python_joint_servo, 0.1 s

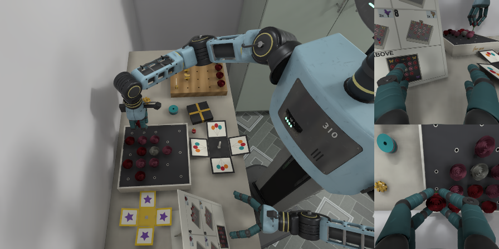R joints 29 54 -28 94 59 -97 -50, 469 -369 881, 0 1 -100, 34 94 0, 8, tips 19 -12 130, 19 12 130, -19 12 130, -19 -14 130. L joints -47 30 -30 117 -146 -14 -125, 275 64 815, 80 -54 -26, -56 -83 0, 112, tips 19 66 131, 19 -66 131, -19 -66 131, -19 66 131. Torso joints 731. Base. Camera 483 142 1642, -20 -49 -85, -92 39 -1
right.servo_j([0.501, 0.935, -0.490, 1.637, 1.032, -1.698, -0.877])
right.gripper.move(0.008)
right.move_thumb(0.019, -0.012, 0.130)
right.move_index(0.019, 0.012, 0.130)
right.move_middle(-0.019, 0.012, 0.130)
right.move_ring(-0.019, -0.014, 0.130)
left.servo_j([-0.815, 0.527, -0.519, 2.044, -2.549, -0.244, -2.176])
left.gripper.move(0.112)
left.move_thumb(0.019, 0.066, 0.131)
left.move_index(0.019, -0.066, 0.131)
left.move_middle(-0.019, -0.066, 0.131)
left.move_ring(-0.019, 0.066, 0.131)
torso.move(0.731)
base.move(0.000, 0.000, 0.000)

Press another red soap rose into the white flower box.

right.servo_j([0.491, 0.929, -0.500, 1.626, 1.018, -1.672, -0.886])
right.gripper.move(0.000)
right.move_thumb(0.018, -0.007, 0.128)
right.move_index(0.020, 0.002, 0.126)
right.move_middle(-0.019, 0.001, 0.126)
right.move_ring(-0.019, -0.002, 0.126)
left.servo_j([-0.813, 0.528, -0.519, 2.043, -2.548, -0.245, -2.175])
